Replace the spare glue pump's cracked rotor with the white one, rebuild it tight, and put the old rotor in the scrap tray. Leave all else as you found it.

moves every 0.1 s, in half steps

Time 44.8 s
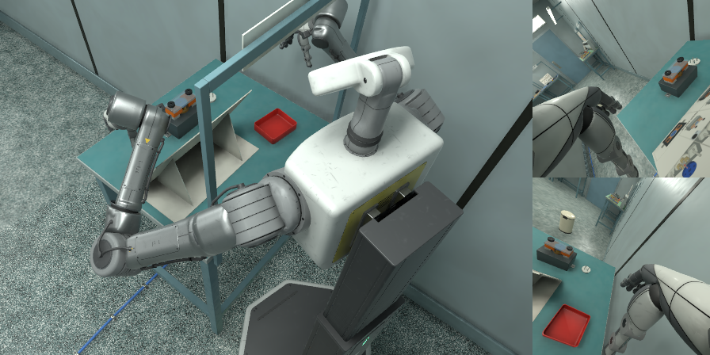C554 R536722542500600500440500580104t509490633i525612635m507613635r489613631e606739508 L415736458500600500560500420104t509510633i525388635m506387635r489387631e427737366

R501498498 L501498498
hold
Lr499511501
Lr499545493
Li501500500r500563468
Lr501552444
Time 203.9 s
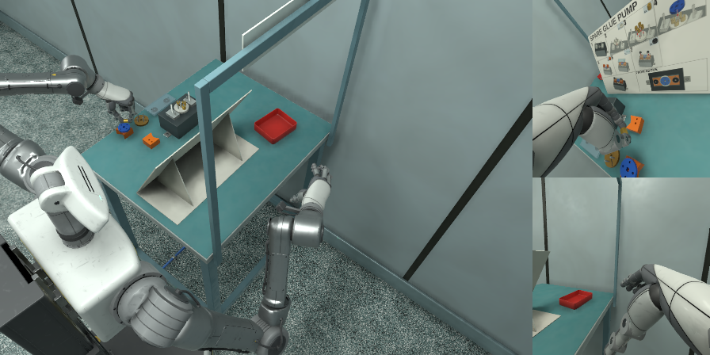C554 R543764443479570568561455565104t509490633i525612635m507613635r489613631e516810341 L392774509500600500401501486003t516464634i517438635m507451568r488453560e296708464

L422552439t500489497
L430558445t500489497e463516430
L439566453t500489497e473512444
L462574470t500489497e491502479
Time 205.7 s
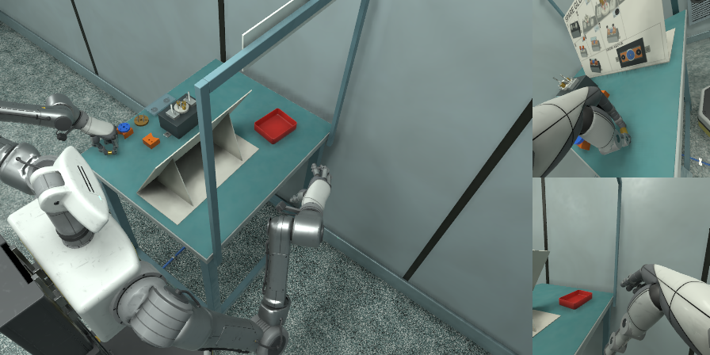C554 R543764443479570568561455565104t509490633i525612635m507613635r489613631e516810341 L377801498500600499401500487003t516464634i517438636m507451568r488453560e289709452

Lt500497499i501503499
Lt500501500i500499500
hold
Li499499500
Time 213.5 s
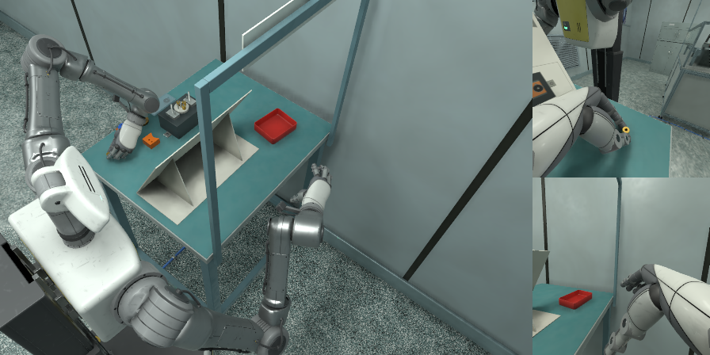C554 R543764443479570568561455565104t509490633i525612635m507613635r489613631e516810341 L377801496437577493488500599001t516463634i517438636m507453573r489455564e351706504

Lt501491497i502510496m500500497r500499497
Lt501489497i502511497m500500497
Lt501492498i501508498m500500498
Lt500497499i500503499m500499500r500500501
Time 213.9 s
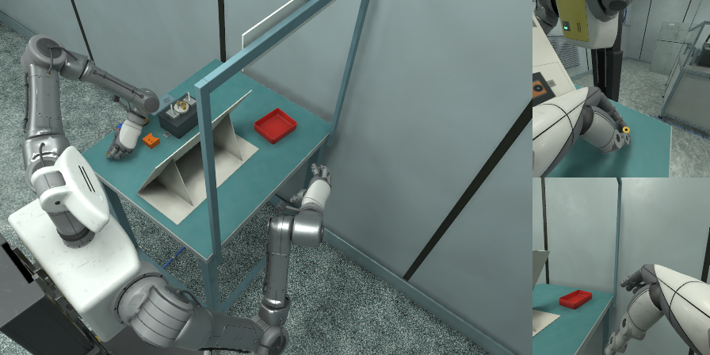C554 R543764443479570568561455565104t509490633i525612635m507613635r489613631e516810341 L377801496437577493488500599001t516463634i518439636m507452569r489454562e351706504

Lt500501500i500500499m500500502
Li500499500
Lt500501500
Lt500502500i500499500
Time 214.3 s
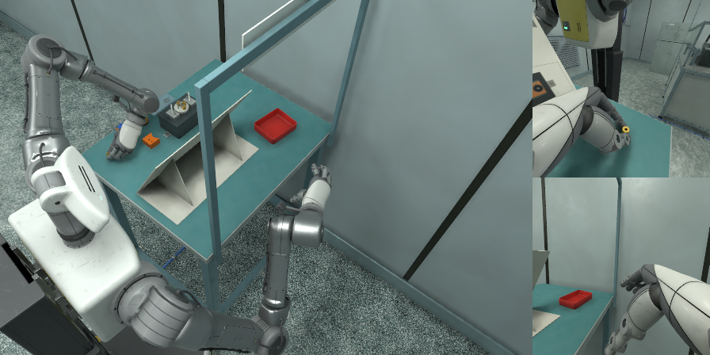C554 R543764443479570568561455565104t509490633i525612635m507613635r489613631e516810341 L377801496437577493488500599003t516464634i517436636m507452571r489454563e351706504

Lt499504500i500498499
L498498499t499508500i499493499m500500502r500501503
L498494499t499508500i499494499m500502504r500501505
L499478497t499507501i499497500m500502505r500501506
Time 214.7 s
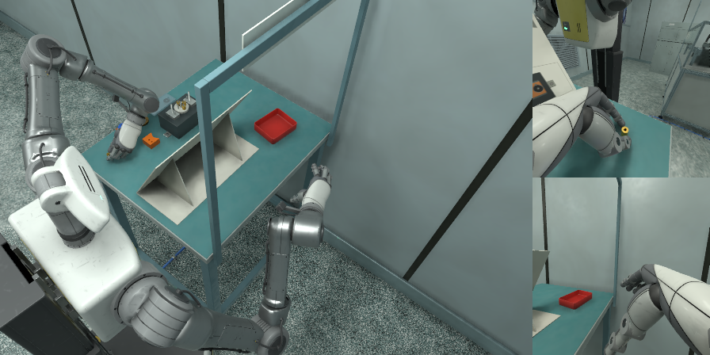C554 R543764443479570568561455565104t509490633i525612635m507613635r489613631e516810341 L377801496437578493488500599010t516468634i517432635m507452572r489455564e350705503

L499462497502496496500t500501500m499501504r500501505
L496462500505478482500t501497500
L491470500508458465500m500500502r500501502
L487478499511448458500m500500502
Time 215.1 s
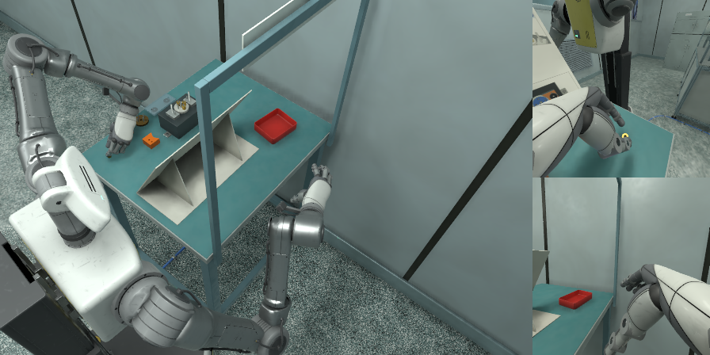C554 R543764443478570568561455565104t509490633i525612635m507613635r489613631e516810341 L378795496446583488478499598012t515470634i516430636m507454577r489456570e336702498

L486484497517446457500m500500502
L489488496522446460500t500499500m500499502
L489488494527446463500
L490490492531448464500
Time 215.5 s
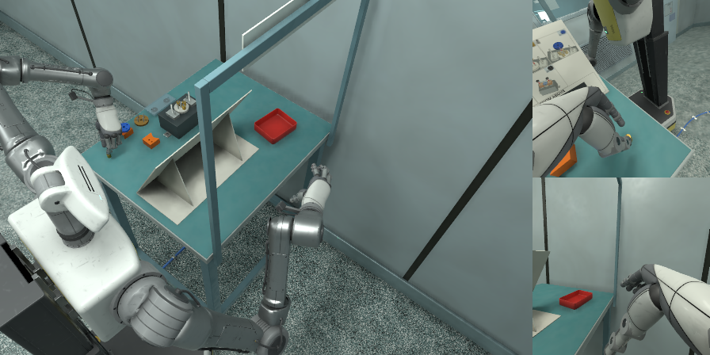C554 R543764443479570568561455565104t509490633i525612635m507613635r489613631e516810341 L376793496483598487438499578010t516468634i516430636m507454579r489457571e309705480

L490492492531450469500e401532389
L494494494520468479500
hold
hold
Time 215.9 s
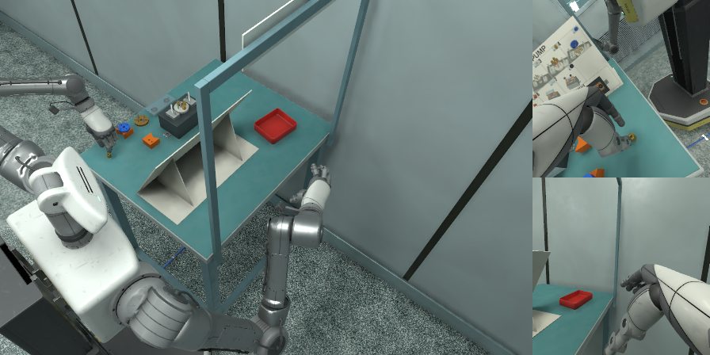C554 R542764442479570568561455565104t509490633i525612635m507613635r489613631e516810341 L375792495500600500421500562010t516468634i516430636m507454580r489457571e295709464

hold
hold
hold
hold
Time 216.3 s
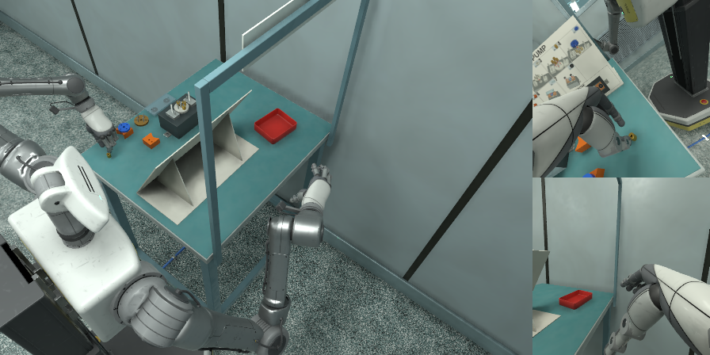C554 R543764443479570568561455565104t509490633i525612635m507613635r489613631e516810342 L376792496500600500421500562010t516468634i516430636m507454580r489457571e295709464

hold
hold
hold
L502522496
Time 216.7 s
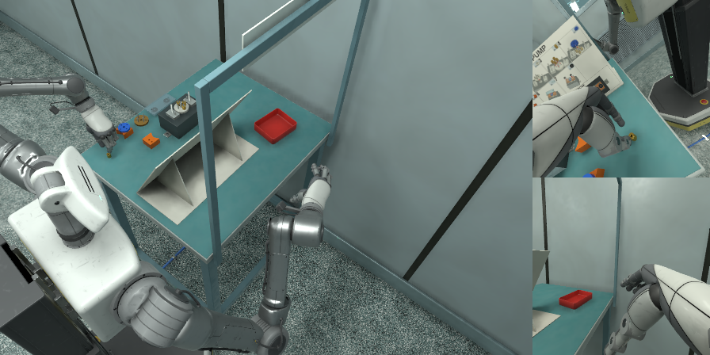C554 R543764443479570568561455565104t509490633i525612635m507613635r489613631e516810342 L376792496500600500421500562010t516468634i516430636m507454580r489457571e295709464

L504544497501498498500
L503544499
L501528498
L499514497
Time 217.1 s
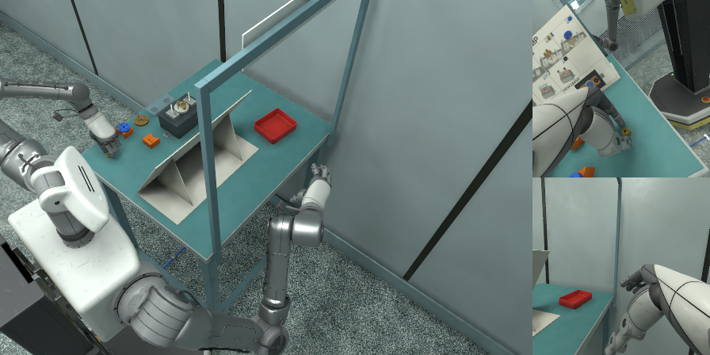C554 R543764443479570568561455565104t509490633i525612635m507613635r489613631e516810342 L376800496500600499421501561010t516468634i516430636m507454580r489457571e298708468

L500502496
hold
hold
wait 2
Li500502500
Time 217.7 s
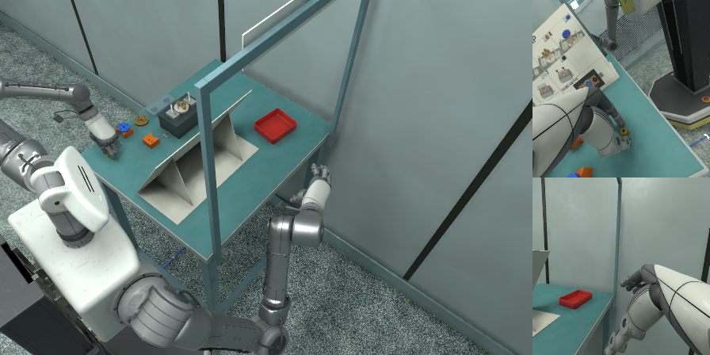C554 R543764443479570568561455565104t509490633i525612635m507613635r489613631e516810341 L376801495500600500421500561010t516468634i516430636m507454580r489457571e298708468

Lt501496500i501505500
Li501505500
Li500506500
Lt500497500i500505500
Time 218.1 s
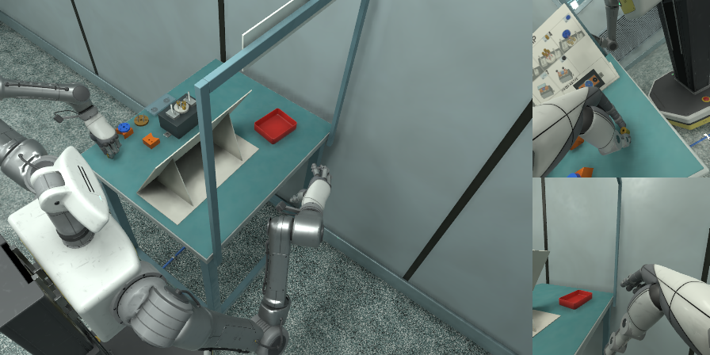C554 R543764443479570568561455565104t509490633i525612635m507613635r489613631e516810342 L376801495500600500421500561003t516464634i517436636m507453580r489457571e298708468

Lt500497501i500506500
Lt500499500i501503499
Lt500495498i501507497m500500499r500500499
Lt501490496i502510496m500500496r500500497
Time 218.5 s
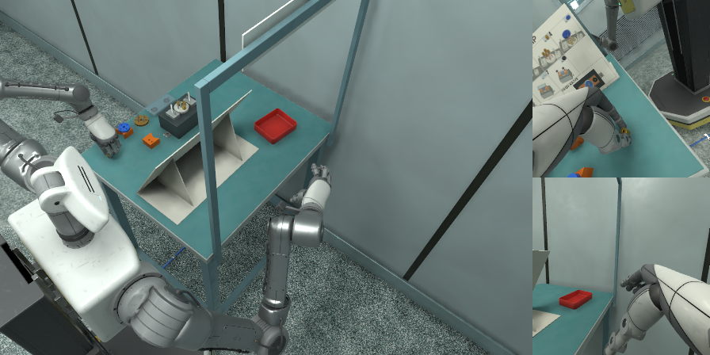C554 R543764443479570568561455565104t509490633i525612635m507613635r489613631e516810342 L376801495500600500421500561002t516464634i517439635m507453579r489457570e298708468

Lt501490497i501509497
L499494497t501489497m500500496r500500497
L499478497t501490497m500500497r500500497
L501460498t501490497i502510497m500500497r500500497
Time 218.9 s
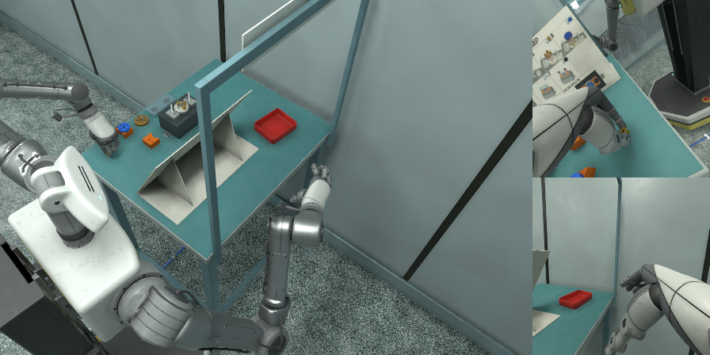C554 R543764443479570568561455565104t509490633i525612635m507613635r489613631e516810342 L376798496500600500421500561001t516463634i517439636m507453574r489457566e298708467

L501442498t501490497m500500497r500500497
L506430501
L531430519t501491497m500500497r500499497
L558436541
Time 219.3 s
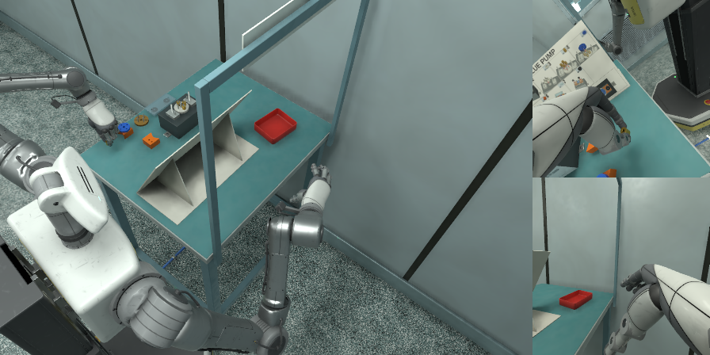C554 R542764442479570568561455565104t509490633i525612635m507613635r489613631e516810341 L380784499501600500421500561001t516463634i518439636m507453571r489456563e296708465

L577448556t501491497m500499497r500499498
L585460561
L587464562m500499498r500499499
L585462561
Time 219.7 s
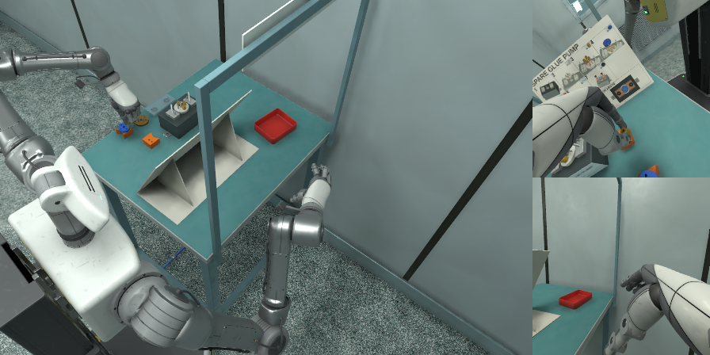C554 R543764443479570568561455565104t509490633i525612635m507613635r489613631e516810342 L399776512500600499421500561002t516463634i518439636m507452568r489455561e311703480

L585462561e590470565
L584464562r500499499e594468558
L586468563e598472554
L587476562
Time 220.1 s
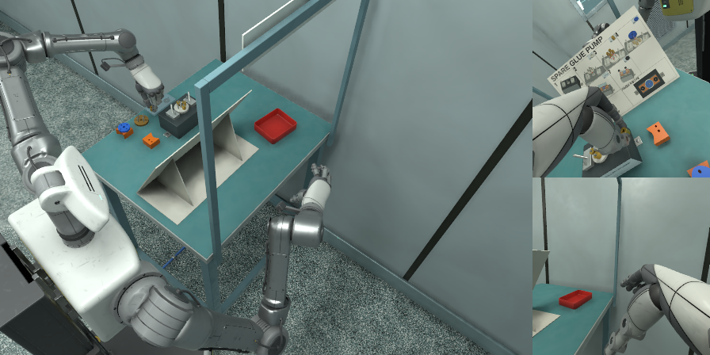C554 R543764443479570568561455565104t509490633i525612635m507613635r489613631e516810341 L417769525500600499421501561002t516463634i518439636m507452568r489454560e330697492

L588480564
L584488562
L563516544503500499500e585508533
L535542524e556514522
